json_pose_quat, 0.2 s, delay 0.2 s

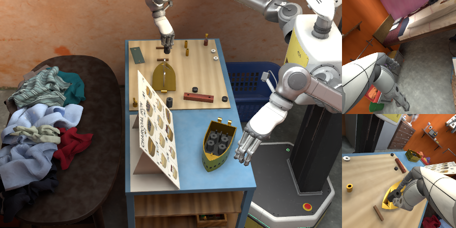R 634 -342 131, 1 -1 -100, -42 91 -1, 12, tips 15 31 134, 18 69 136, 7 48 68, -11 47 60. L 460 602 467, 0 0 -100, -77 -64 0, 104, tips 9 10 133, 25 -112 135, 7 -113 135, -11 -113 131. Base. Camera 797 1433 1446, -8 -70 -71, -100 8 3
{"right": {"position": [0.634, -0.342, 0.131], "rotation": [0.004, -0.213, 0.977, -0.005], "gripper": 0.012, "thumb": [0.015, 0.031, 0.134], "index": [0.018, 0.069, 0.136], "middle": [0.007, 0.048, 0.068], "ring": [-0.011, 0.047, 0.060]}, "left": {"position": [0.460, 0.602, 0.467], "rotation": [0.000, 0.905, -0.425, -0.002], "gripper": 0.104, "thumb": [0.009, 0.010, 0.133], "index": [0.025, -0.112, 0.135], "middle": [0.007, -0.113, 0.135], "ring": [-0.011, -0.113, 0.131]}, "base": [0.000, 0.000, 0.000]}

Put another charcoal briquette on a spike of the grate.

{"right": {"position": [0.610, -0.243, 0.133], "rotation": [0.000, -0.265, 0.964, 0.000], "gripper": 0.000, "thumb": [0.017, 0.050, 0.128], "index": [0.020, 0.048, 0.128]}}
